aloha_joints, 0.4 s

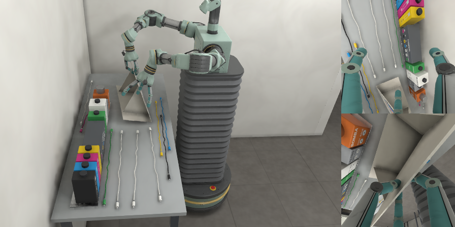R joints 102 24 -108 90 136 -88 -100, 510 -82 262, -11 12 -99, -99 -11 10, 21, tips 0 0 143, 24 14 146, -22 15 146. L joints 135 61 -135 125 101 -84 -71, 484 368 342, 42 18 -89, 82 34 46, 142, tips 0 82 147, 71 -41 147, -71 -41 147. Torso joints 507. Base. Camera 468 1762 1181, -10 -82 -56, -99 9 4
[2.355, 1.067, -2.352, 2.177, 1.758, -1.474, -1.239, 1.00, 0.000, 0.082, 0.147, 0.071, -0.041, 0.147, -0.071, -0.041, 0.147, 1.780, 0.421, -1.886, 1.570, 2.372, -1.539, -1.739, 0.15, 0.000, 0.000, 0.143, 0.024, 0.014, 0.146, -0.022, 0.015, 0.146, 0.507, 0.000, 0.000, 0.000]

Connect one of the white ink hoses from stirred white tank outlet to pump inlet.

[2.353, 1.067, -2.352, 2.176, 1.758, -1.473, -1.240, 1.00, 0.000, 0.082, 0.147, 0.071, -0.041, 0.147, -0.071, -0.041, 0.147, 1.961, 0.566, -1.914, 1.873, 2.424, -1.500, -1.551, 0.15, 0.000, 0.020, 0.128, 0.018, -0.003, 0.140, -0.017, -0.002, 0.140, 0.507, 0.000, 0.000, 0.000]
